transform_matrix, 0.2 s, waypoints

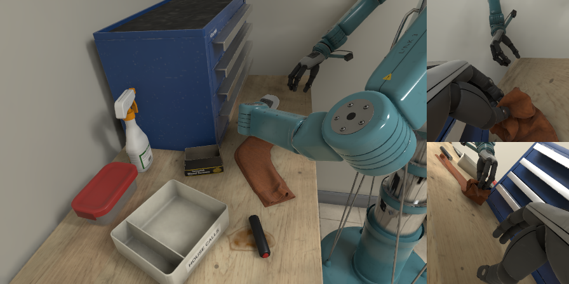R 405 -94 62, 15 36 -92, 36 85 39, 51, tips 15 14 124, 21 79 125, 4 79 125. L 406 170 68, 27 -46 -85, -10 86 -50, 0, tips 16 -41 123, 21 -56 125, 4 -55 125. Base. Camera 95 837 512, 51 -64 -57, -82 -57 -9
right matrix: -0.919 0.363 0.155 0.405 0.394 0.847 0.357 -0.094 -0.001 0.389 -0.921 0.062; gripper: 0.051; thumb: 0.015 0.014 0.124; index: 0.021 0.079 0.125; middle: 0.004 0.079 0.125
left matrix: -0.958 -0.100 0.269 0.406 -0.219 0.861 -0.459 0.170 -0.185 -0.499 -0.847 0.068; gripper: 0.000; thumb: 0.016 -0.041 0.123; index: 0.021 -0.056 0.125; middle: 0.004 -0.055 0.125
base: 0.000 0.000 0.000

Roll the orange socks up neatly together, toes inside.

right matrix: -0.919 0.363 0.155 0.405 0.394 0.847 0.357 -0.094 -0.002 0.389 -0.921 0.062; thumb: 0.015 0.013 0.124; index: 0.021 0.079 0.126; middle: 0.004 0.080 0.126
left matrix: -0.953 -0.096 0.289 0.405 -0.247 0.799 -0.549 0.183 -0.178 -0.594 -0.784 0.068; thumb: 0.017 -0.052 0.119; index: 0.020 -0.046 0.121; middle: 0.004 -0.052 0.123
base: 0.000 0.000 -0.001
